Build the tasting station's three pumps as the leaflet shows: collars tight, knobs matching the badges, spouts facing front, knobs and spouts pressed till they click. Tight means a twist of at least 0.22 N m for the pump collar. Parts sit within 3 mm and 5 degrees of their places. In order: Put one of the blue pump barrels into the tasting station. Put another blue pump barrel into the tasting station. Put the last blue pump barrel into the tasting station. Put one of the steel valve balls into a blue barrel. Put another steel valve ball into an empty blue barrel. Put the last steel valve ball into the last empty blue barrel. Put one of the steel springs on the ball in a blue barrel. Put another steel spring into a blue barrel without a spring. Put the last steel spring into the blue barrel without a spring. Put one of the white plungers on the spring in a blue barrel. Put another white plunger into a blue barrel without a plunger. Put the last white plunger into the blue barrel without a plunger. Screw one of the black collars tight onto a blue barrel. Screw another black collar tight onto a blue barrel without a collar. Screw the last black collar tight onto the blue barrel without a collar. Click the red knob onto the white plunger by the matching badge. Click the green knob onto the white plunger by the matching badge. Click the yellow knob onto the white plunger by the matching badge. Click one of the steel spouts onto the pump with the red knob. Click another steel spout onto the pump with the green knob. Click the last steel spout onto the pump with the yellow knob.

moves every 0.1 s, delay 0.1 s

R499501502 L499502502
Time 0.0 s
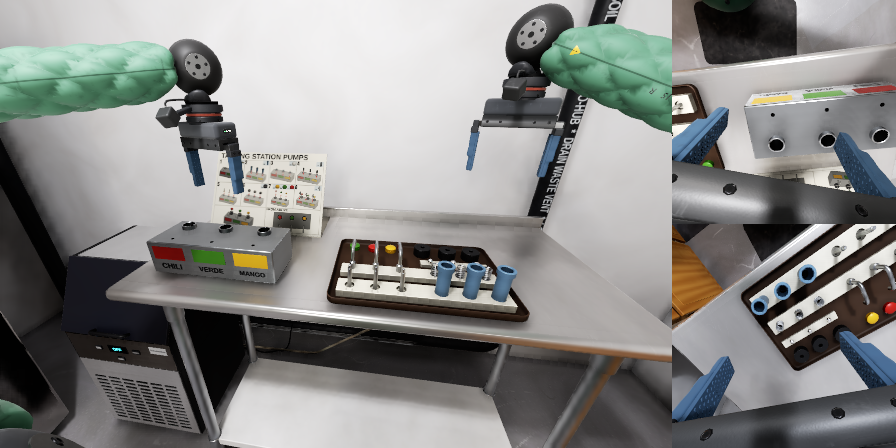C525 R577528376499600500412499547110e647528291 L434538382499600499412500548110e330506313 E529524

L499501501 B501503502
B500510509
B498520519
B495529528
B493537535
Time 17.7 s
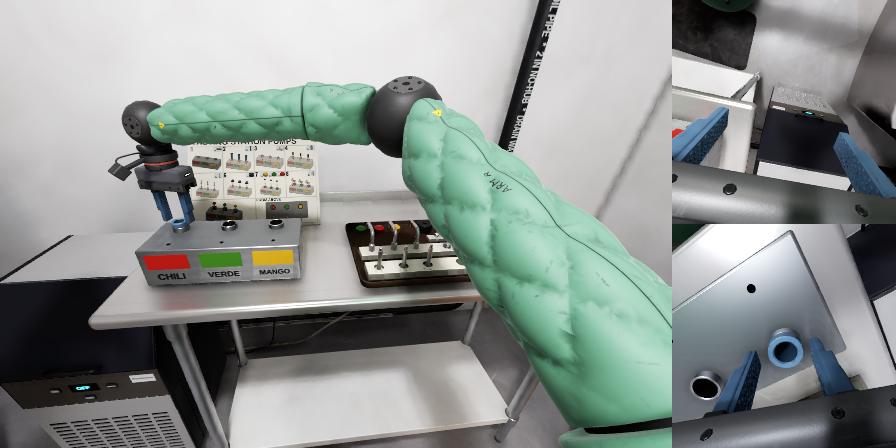C528 R402569389500600500402500520051e524508357 L359536317500600499401500489110e315502201 E494527

R521490499
R528493498
R536495498
R543497498e533498505
R548498498e539498504
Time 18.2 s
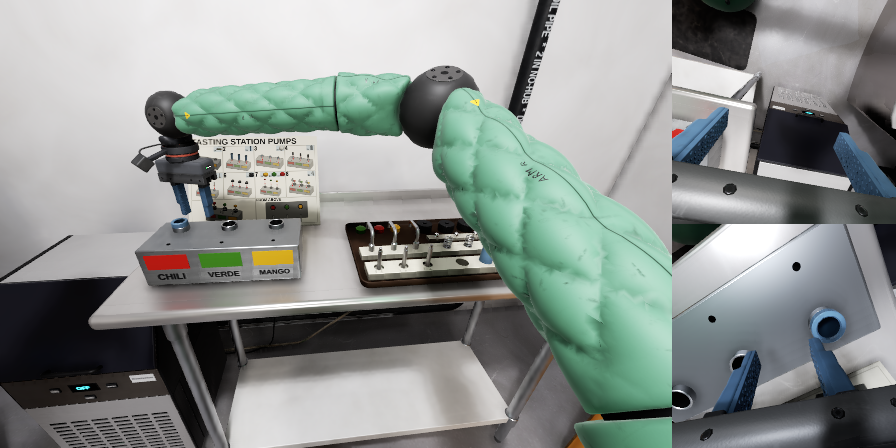C528 R416566389499600500402499520051e537505358 L359536318500600499401500489110e315502201 E494527

R552498497e544499503
R555498497e545500501
R556499498e546502500
R557500498e547504499
R556501498e546505497
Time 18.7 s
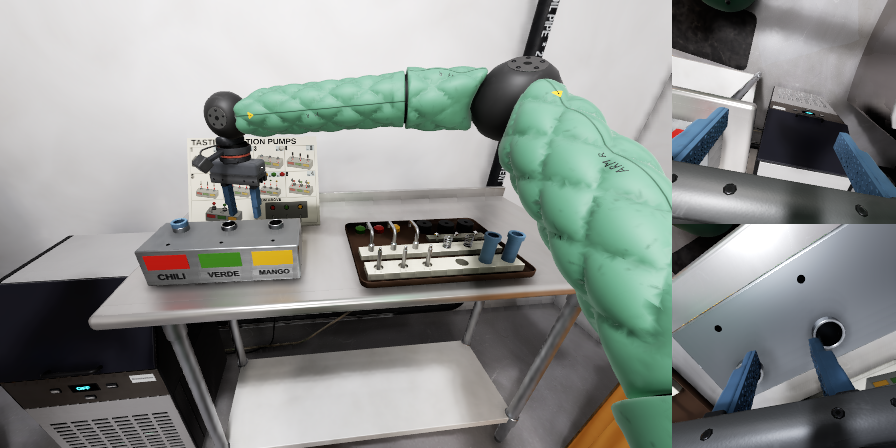C528 R448566388499600500402499520051e571502358 L359537318500600499401500489110e314503201 E494527

R556501498e546504494
R556501498e546506493
R556501498e545507491
R555501498e544507489
R556501498e545510488
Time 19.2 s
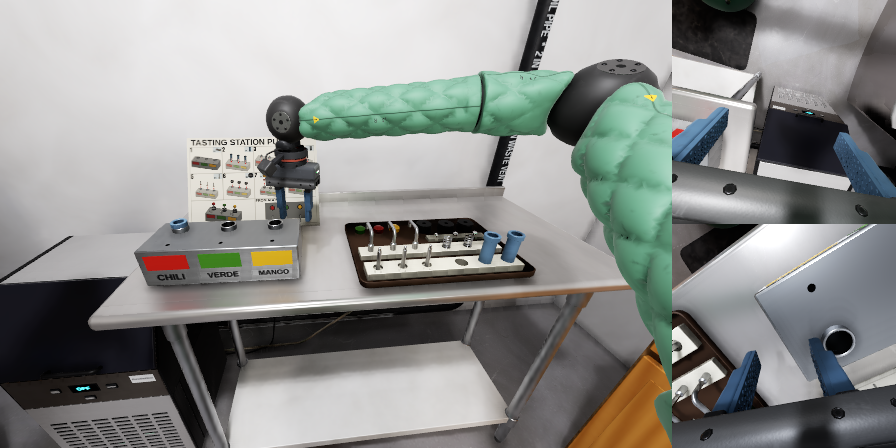C528 R475567387499600500402499520051e593503353 L358536318500600499401500489110e314503201 E494527

R557501497e545510486
R556502497e543510484
R555502498e541511483
R555502499e541512481
R555502498e541513479
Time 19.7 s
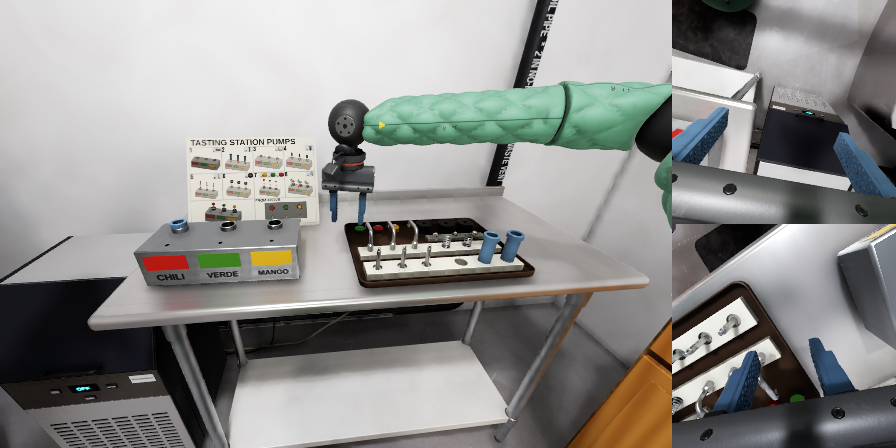C528 R506569387499600500402499520051e621508343 L358536318500600499401500489110e313503201 E494527

R555502498e539513478
R555501499e537514477
R555501498e536515475
R556502498e535515473
R556502498e534517473
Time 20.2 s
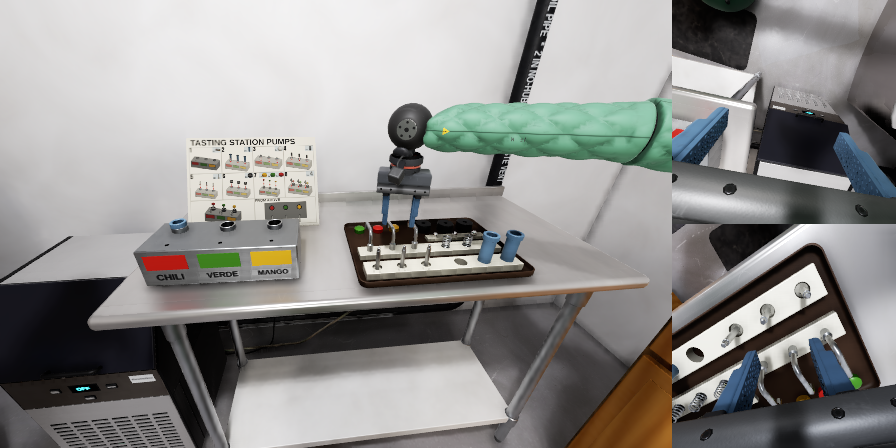C528 R539571386499600500402499520051e648516325 L358536318500600499401500489110e313504201 E494527

R556502498e532517472
R555501498e529516472
R553500498e527516472
R550500498e523515474
R547500498e520514476
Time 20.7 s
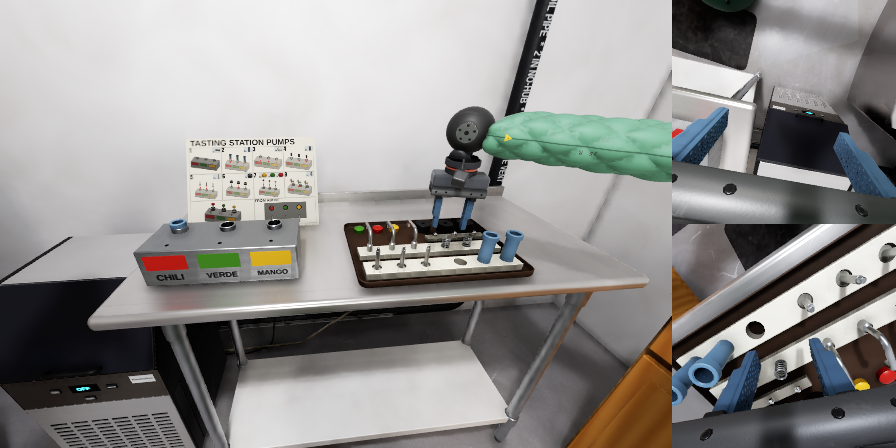C528 R568572386499600500402499520051e666526308 L357536318500600499401500489110e312504201 E494527

R542500499e516513480
R535500499e512510484
R528499498e509507487
R522498498
R517498499500500500500
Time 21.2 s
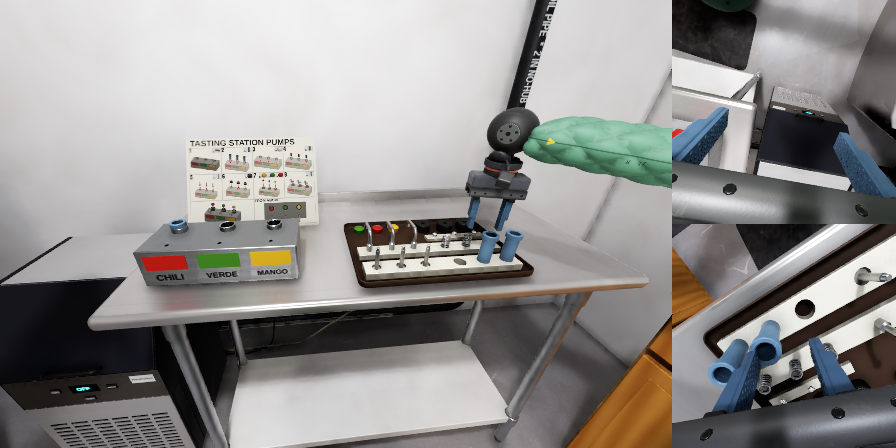C528 R585572386499600499402499520051e672531298 L357536318500600499401500489110e312504201 E494527

R512499499
R507499499
hold
hold
hold
hold
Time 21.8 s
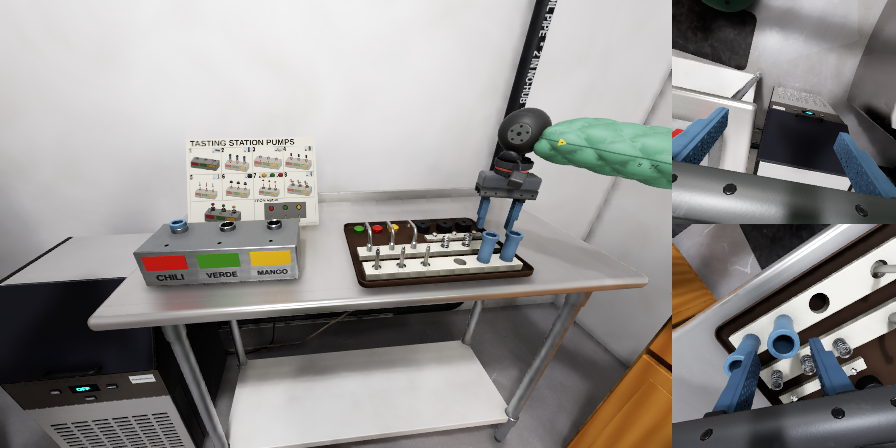C528 R589572386499600499402499520051e674533295 L357536318500600499401500489110e312504201 E494527

R500503498500501500500
R500508498500502500500
R501511498
R501511498
R501508498
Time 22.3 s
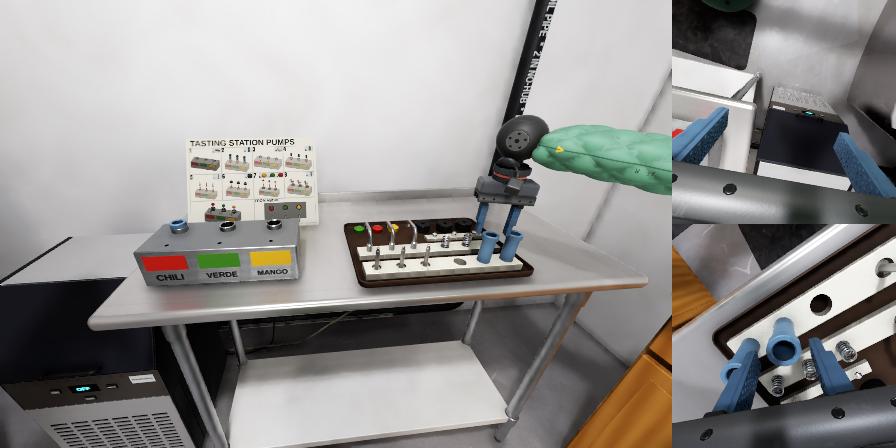C528 R589577385499600499402499522051e675534295 L357536318500600499401500489110e312504201 E494527

R500504499
R500501499
hold
hold
R500499499500500500460
R500499500500500500460
